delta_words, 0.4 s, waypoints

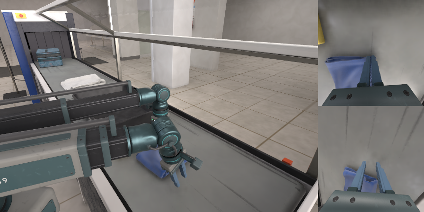R 69 489 452, 23 94 23, -65 33 -68, 30. L 3 502 691, 1 100 0, 70 0 72, 3. Camera 529, 0 42 91, 100 1 0

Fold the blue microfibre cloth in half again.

R right 0 L right 0 tipaway 3 tipright 3 close 2
